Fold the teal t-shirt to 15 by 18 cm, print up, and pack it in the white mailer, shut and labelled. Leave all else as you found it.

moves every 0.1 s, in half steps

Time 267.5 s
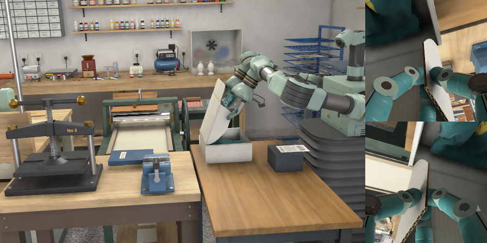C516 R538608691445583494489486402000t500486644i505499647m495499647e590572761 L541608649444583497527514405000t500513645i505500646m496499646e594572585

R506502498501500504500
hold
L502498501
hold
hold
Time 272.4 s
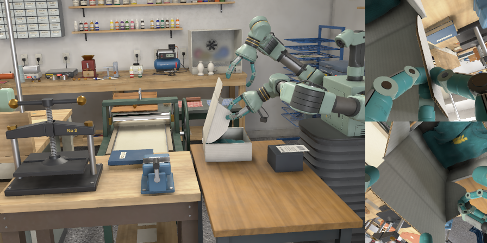C516 R552573684456590496539515409111t500436647i555532647m445532647e600544749 L541607647416554508498511401000t500512645i506500646m496499646e599574573

R478484467504488499500
R473486464504490499500
R470486463506490500500
R466488462506490500500
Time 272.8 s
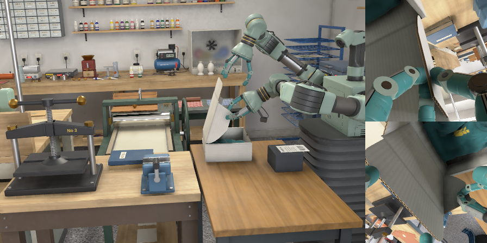C516 R547571677457590496544518412111t500436647i555532647m445532647e599542742 L541607647416554508498511401000t500512645i506500646m496499646e599574573

R466488462506490498500
R466488464504490499500
R467490466504492499500
R468490470504492501500
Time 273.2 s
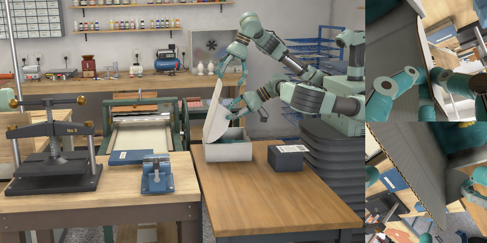C516 R541570671458591496550519415111t500436647i555532647m445532647e597541732 L541607647416554508498511401000t500512645i506500646m496499646e599574573

R473492473
R478492477502494501500
R485494484
R489496491 L502498501
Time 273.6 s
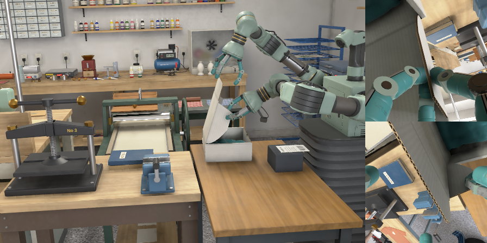C516 R537569667458591497552521417111t500436647i555532647m445532647e597541725 L541607647416554508498511401000t500512645i506500646m496498646e599574573

R494496495
hold
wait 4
R503498503 L501498502
L499496502
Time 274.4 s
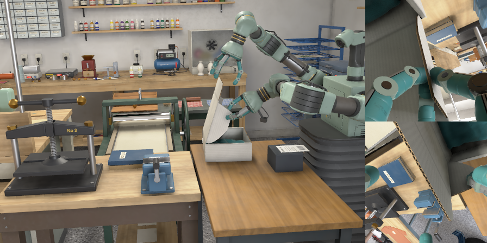C516 R536569666458591496552521417111t500436647i555532647m445532647e597541723 L541607647416554508498511401000t500512645i506500646m496498646e599574573

hold
hold
hold
Rt500499500i501500500m499501500
R503502503
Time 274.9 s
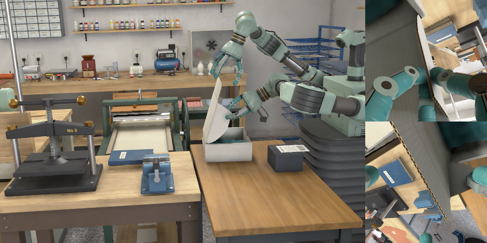C516 R536569666458591496552521417112t500436647i555532647m444532647e597541724 L541607647416554508498511401000t500512645i506500646m496499646e599574573

R505504503
R505508503500502500500
R507508502
R507510502500504500500
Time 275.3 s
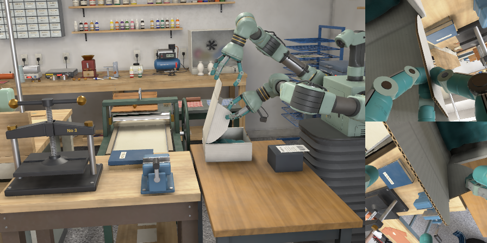C516 R536571667458591497551521417113t500435647i555532647m444532647e596542724 L541607647416554508498511401000t500512645i506500646m496499646e599574573

R507510502
R507512502500504500500
R507512502
R507512504500504500500
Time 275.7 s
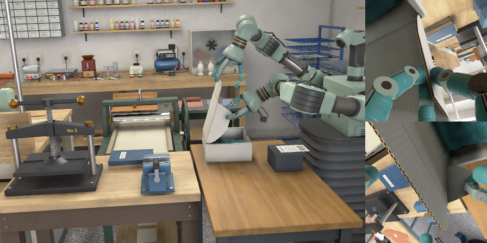C516 R537573667458591498550521416113t500435647i555532647m444532647e596543725 L541607647416554508498511401000t500512645i506500646m496499646e599574573

R507510504
R507510502500504500500
R507512502
R507512502500504500500 L502498501
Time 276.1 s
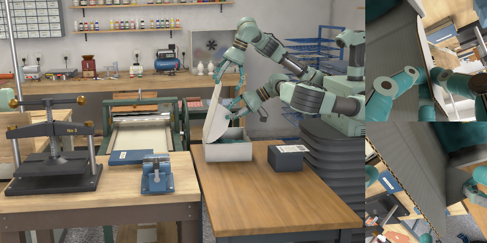C516 R538575667458591499548521415113t500435647i555532647m444532647e595544726 L541607647416554508498511401000t500512645i506500646m496499646e599574573

R507512502
R507510502
R505508503500502500500
R507506502
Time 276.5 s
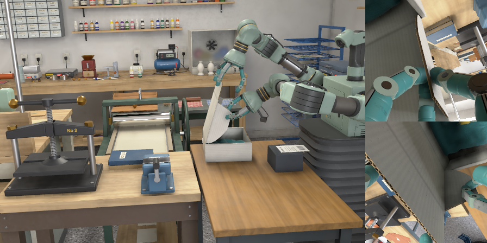C516 R539577667458591499547521414113t500435647i555532647m444532647e594544728 L541607647416554508498511401000t500512645i506500646m496499646e599574573

R509504502
R513502500
R513500502
R515502502
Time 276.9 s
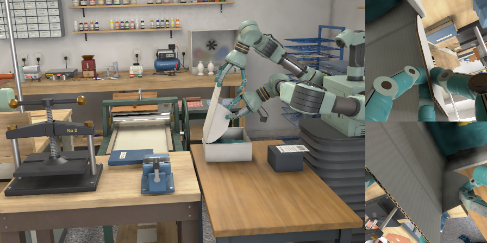C516 R540578667458591499547521414113t500435647i555532647m444532647e594545728 L541607647416554508498511401000t500512645i506500646m496499646e599574573

R515502502
R517504501
R517504501
R517504501
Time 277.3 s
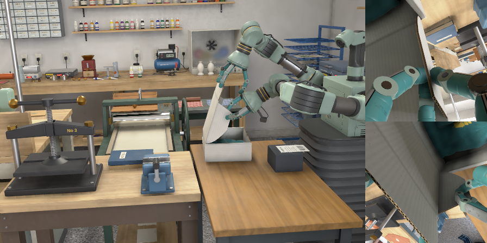C516 R542579667458591499546521414114t500435647i555532647m443532647e595545730 L541607647416554508498511401000t500512645i506500646m496498646e599574573

R515504500
R515506500
R515506500
R515508500m502502500
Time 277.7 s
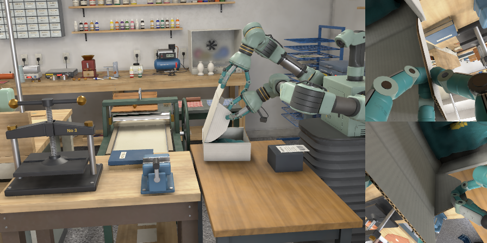C516 R544580667458591499546521414114t500435647i555532647m442531647e594545731 L541607647416554508498511401000t500512645i506500646m497498646e599574573

R515508502
R515510502m503502500
R513510502m504502500
R513510500m505502500
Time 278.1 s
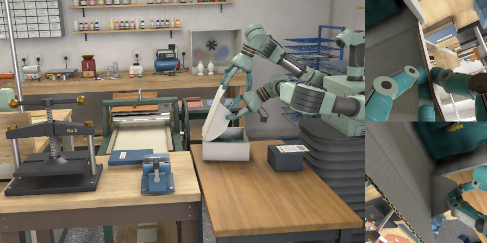C516 R546582668457591499546521414115t500435647i555532647m441532646e594546732 L541607647416554508498511401000t500512645i506501646m497498646e599574573

R513510500m506502500
R513512500
R513512500m507503501
R513514500m508503501 L501494502
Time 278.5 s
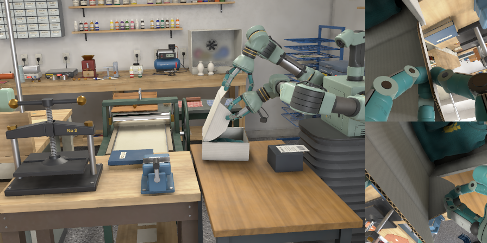C516 R548583667457590499546521414115t500435647i555532647m441532645e594546733 L541607647416554508498511401000t500513645i506501646m497498646e599574573

R511516501
R510516499m509503502
R508516500
R508516500m509502502
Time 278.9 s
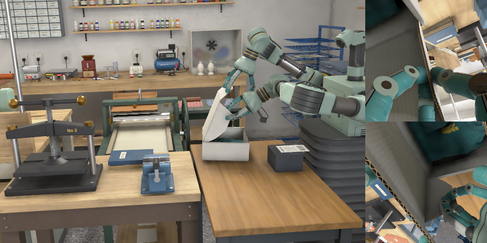C516 R549585667457590499546521414114t500435647i555532647m442533646e593547734 L541607647416554508498511401000t500513645i506501646m497498646e599574573

R509516502
R509516502m509502501
hold
R504510501m510502501
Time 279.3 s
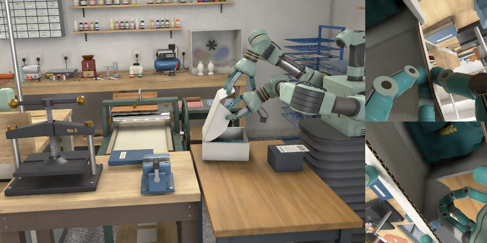C516 R550587667457590498546520414114t500435647i555532647m443533646e593548735 L541607647416554508498511401000t500513645i506501646m497498646e599574573

R504508501
Rm509501501
Rm509500501
hold
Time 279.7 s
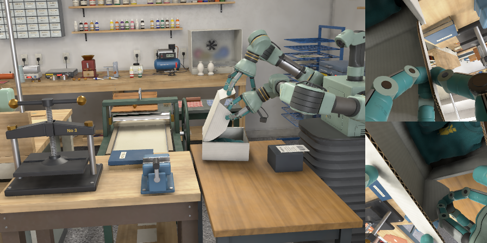C516 R550587667457590498546520414114t500435647i555532647m444534646e593548735 L541607647416554508498511401000t500513645i506501646m497498646e599574573

hold
Rt500499500i501501500m508500502 Lt500484491i476511482m522513482
Lt500495498i492504496m507504496
Lt500501500i501500500m499500500
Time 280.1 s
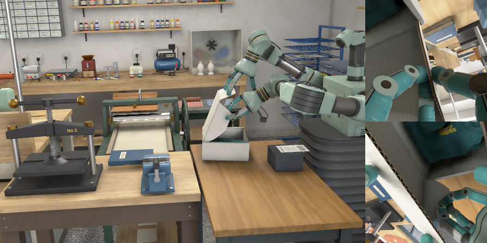C516 R550587667457590498546520414114t500434647i556533647m444533647e593548735 L541607647416554508498511401001t500514646i507501647m497498647e599574573

Rm507500501 Lt500502500i501499500m498499500
Lt500502499i501498499m497498500
Lt500503499i503497499m495498499
Rm504500500 L502500499t500507500i508492500m489494500
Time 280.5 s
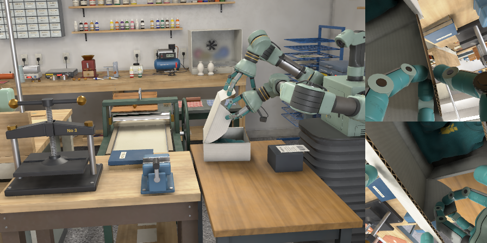C516 R550588667457590499546521414113t500434647i556533647m446533648e593548735 L541607647416553508498511401009t500518646i510498646m493496646e599574573

Lt500507500m489494500
Rm503500500 Lt500503500i505494500m493496500
Lt500498501
Rm502501500 Lt500495501
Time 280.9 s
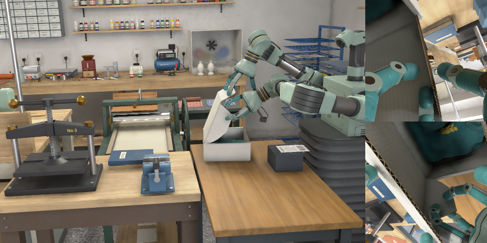C516 R550588667457590499546521414114t500434647i556533647m445533647e593548735 L541607647416553508498511401023t500522647i516491646m484491646e599574573

L504498499
R500502500m502501500 L503498497t500498500i500499500
L503498495
R500502500m502501500 L502498493
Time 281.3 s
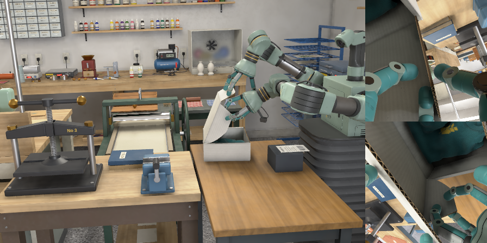C516 R550588667457590499546521414114t500434647i556533647m444533647e592549735 L541607646416553508498511401022t500519647i516491646m484491646e599574573

R500502500m502501500 L502500491m500500501
Rm502501500 L503502489
R498502501 L505502488m500501500
L504502486m500502500
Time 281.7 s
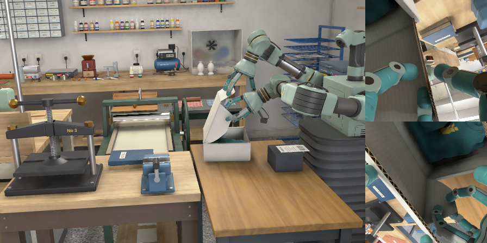C516 R549588667457590499546521414116t500434647i556533647m443534646e592549734 L541607645416553508498511401023t500519647i516491646m483488647e600575571

R498504501 L504502486
L504500486m500504499
R501504502m504499501 L506498486
Rt500501500 L510494484m501506498
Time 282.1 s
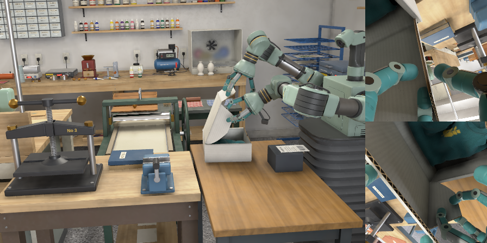C516 R549588667457591499547521414116t500434647i556533647m442534646e592549734 L542608642416553508498511401023t500519647i516491646m483489647e601576569

R501502502 L514490485
R501502502 L521486487m500505499
R501502502m505498502 L526484488
R501504502m504498501 L528482487m499504500
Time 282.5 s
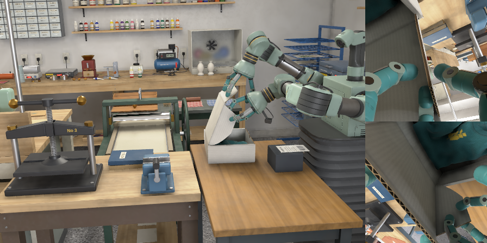C516 R549589667458591499547521414114t500435647i556533647m444533647e592549734 L545606640416553508498511401021t500519647i516491646m485491646e603575567

L528482487
R501502502 L526482488m498502500
R499502502 L523482487e514484490
Rm501500500 L521484487m498501501
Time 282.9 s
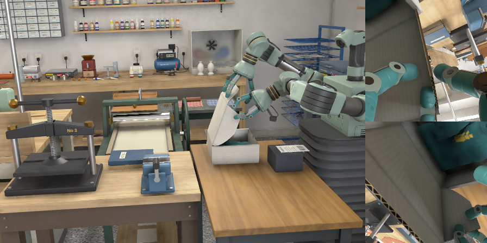C516 R548590667458591499547521414113t500435647i556533647m446532647e592549734 L549603638416553508498511401021t500519647i516491646m483493646e605572564

R501502502m500501500 L517486487m499500501
R501504502 L512490486t500505500i504498500m495497501
Rm499500500 L505492482500502500500t500515499i512493500m487492499
R502506501m499500500 L500496479499504498500t500521499i518490500m477487498
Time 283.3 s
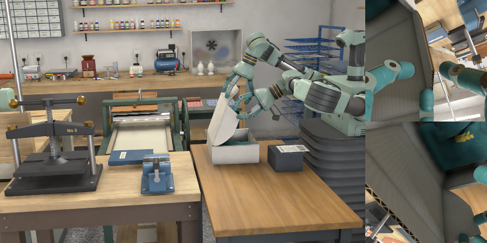C516 R548590668458591499547521414114t500434647i556533647m444532647e591550734 L551602635416553508497511401040t500529646i523487647m477486646e608571561

R502506499 L494498475501508496500t500520500i519489500m473485498
R502508499m499501500 L491498471501514496500m476488498
R502508501 L488498468502518493500m494496500
R504508501t500501500 L486498467504522493500m504501501
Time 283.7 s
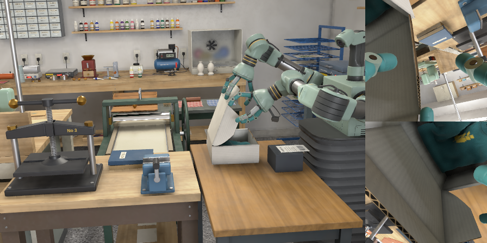C516 R548592667458591500547522414115t500433646i556533647m443533647e591550734 L549602630419556515490512401079t500545647i539478646m454474645e612575554

R504508501 L481498466503524491500m507503502
R504508501m500501499 L479498467503528489500m505502501
R502510501 L478496467503530489500
R503510503 L478496469503530489500
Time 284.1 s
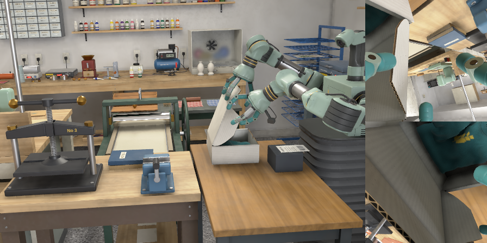C516 R548593667457590500547522414116t500433646i556533647m442533646e591551735 L545602624426561529474515404075t500545647i539477646m460477647e618581547

R503512503t500503501 L477498473503530489500m501501500
R503512503 L477496480503528491500
R501512504t500504501 L477496486503528491500
R501512504m502500501 L476496490503526491500
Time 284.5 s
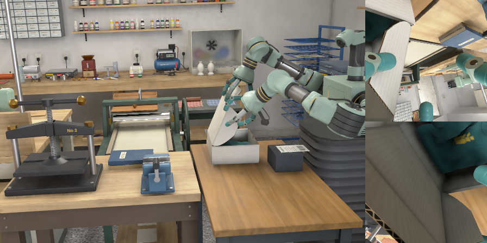C516 R548594667457590500547522414117t500433646i556533647m442533646e590552735 L541603621436565542460519410074t500545647i539477646m461478647e621585544

R501510502t500505501 L478496496503524491500
R502510501 L477496501503522491500
R501506502 L475494506502524491500
R501504502t500501500 L473492506502524491500
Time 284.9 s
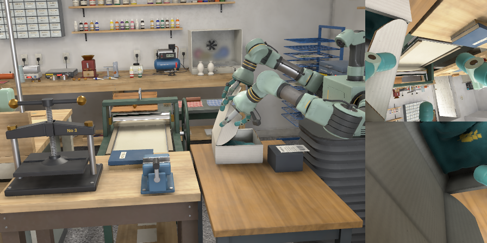C516 R547596667458591500547521414113t500437647i556533647m443533647e590553735 L537602620447567552449523417074t500545647i539477646m461478647e619586545

R501504502 L471492507502526491500
R499504502t500499500 L469492509503526491500
R499504502t500499499m499500500 L467490510503526491500
R499504502t500499499 L466490510503524491500
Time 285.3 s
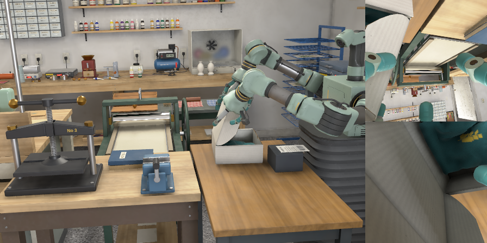C516 R547597667458591500547521414114t500436647i556533647m443533647e589554735 L532601622460569560438528427074t500545647i539477646m461478647e613585551

Rt500499500 L468490512502524491500
R501502504t500499500 L470490511502522491500
R501502504t500499500 L472490511502522493500
L474490510502518493500
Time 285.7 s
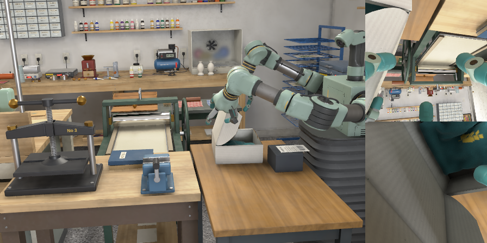C516 R547598667458591500547521414115t500434646i556533647m443533647e589554735 L526600623472570566430533436074t500545647i539477646m461478647e606583559

R501502502 L478492511503516495500
L484492509501512496500
L490492507501510498500
L493494504499506498500
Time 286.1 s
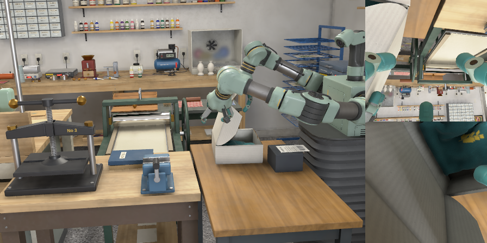C516 R546599667458591500547521414115t500434646i556533647m443533647e589555735 L523599624479570569426535442074t500545647i539477646m461478647e601580567

hold
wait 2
Ri501500500
R501496502
R499494502
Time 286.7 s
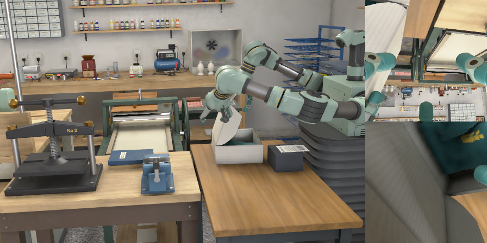C516 R546599667458591500547521414116t500434646i557533647m443533647e589555735 L522599624480570569426536443074t500545647i539477646m461478647e600580569

R497492503t500499501
R494488502
R492484502
R492482500t500501500 L505496503
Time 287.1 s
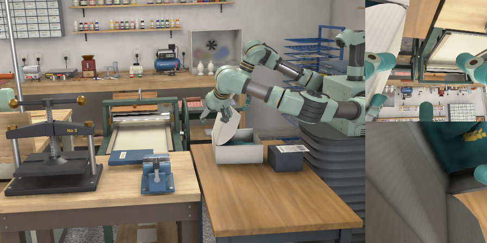C516 R545597667458591499547521414116t500433647i557533647m443533647e589554735 L522599624480570569426536443074t500545647i539477646m461478647e600580569

R492480502
R492480502
R494480502
R496480501
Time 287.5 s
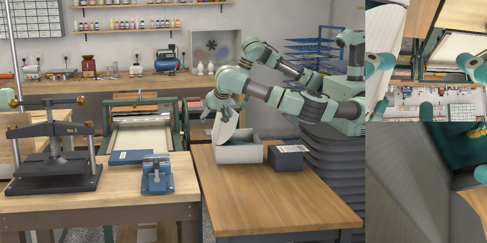C516 R543594667458591500547521414116t500434647i557533647m443533647e590553734 L523599624480570569426536443074t500545647i539477646m461478647e600580569

R501478502
R505476503
R511474503
R515472502
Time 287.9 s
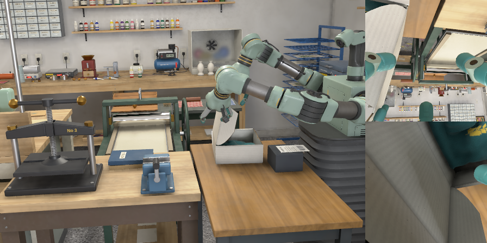C516 R543591667458591499547521414116t500434647i557533647m443533647e591551733 L523599624480570569426536443074t500545647i539477646m461478647e600580569

R517468501
R520466502
R521466502
R521468502
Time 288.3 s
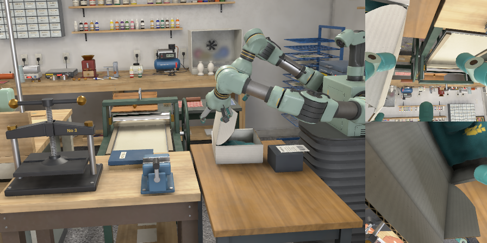C516 R546586667458591499547521414116t500434647i557533647m443533647e593547733 L523599624480570569426536443074t500545647i539477646m461478647e600580569

R521468502 L503498503
R521470502
R520472502
R520476502
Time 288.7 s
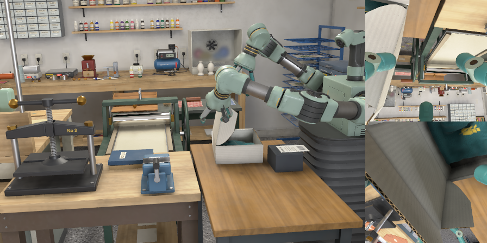C516 R549581667458591499547521414116t500434647i557533647m443533647e595544733 L523599624480570569426536443074t500545647i539477646m461478647e600580569

R515484502
R511488501
R507492502
hold
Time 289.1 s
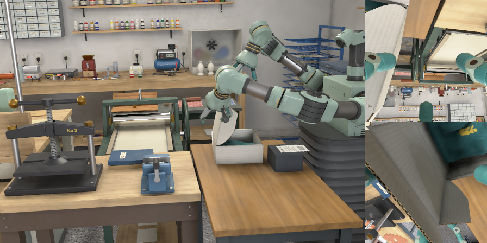C516 R551578667458591500547521414116t500434647i557533647m442533647e596543733 L523599624480570569426536443074t500545647i539477646m461478647e600580569

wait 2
Rt500499500i501501500m499501500
R507500502
R511502501
R515504500
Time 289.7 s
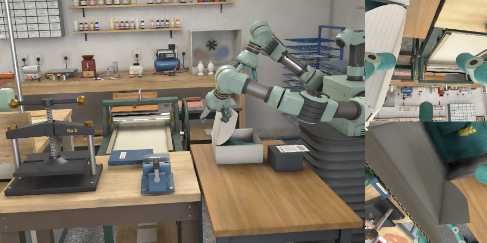C516 R552579667458591500546521414117t500433647i558533647m442533647e596542733 L523599624480570569426536443074t500545647i539477646m461478647e600580569

R515504502
R515504502
R515504502
R515504502
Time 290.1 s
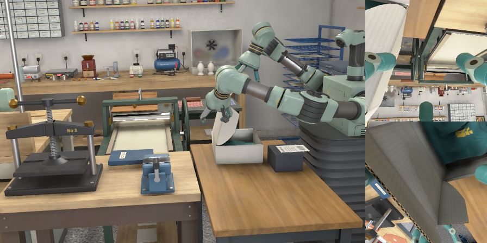C516 R554580667458591499546521414118t500433647i558533647m441533647e596543734 L523599624480570569426536443074t500545647i539477646m461478647e600580569

R515504502
R515504502m501501500
R515506502
R515506502
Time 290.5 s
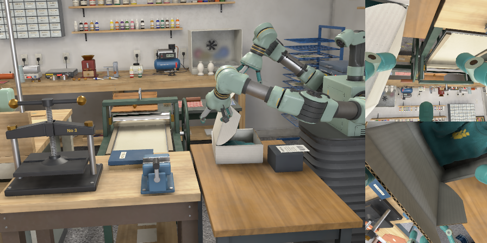C516 R556581667458591499547521414118t500433647i558533647m441534647e596543734 L523599624480570569426536443074t500545647i539477646m461478647e600580569

R515506502
R515506502
R515508502
R513508502
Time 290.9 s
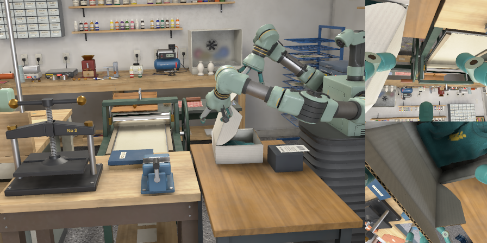C516 R558582667458591499546521414118t500433647i558533647m441534647e596543735 L523599624480570569426536443074t500545647i539477646m461478647e600580569

R513508502
R513508502
R513508502m502500500
R513508500
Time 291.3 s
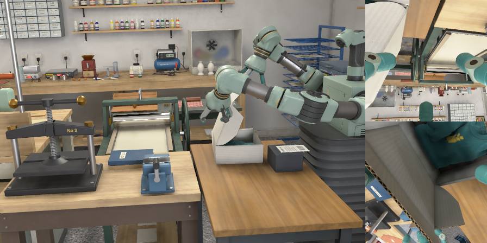C516 R560584667458591499547521414118t500433647i558533647m442534647e596544736 L523599624480570569426536443074t500545647i539477646m461478647e600580569

R513508500
R513508500
R513510502m501500500
R511510503
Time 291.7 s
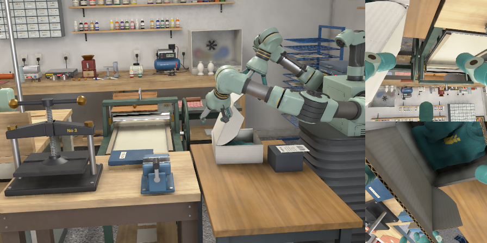C516 R562586667458591499547521414118t500433647i558533647m442533646e595545736 L523599624480570569426536443074t500545647i539477646m461478647e600580569

R511510503
R509512502t500500499
R509512502
R507514502
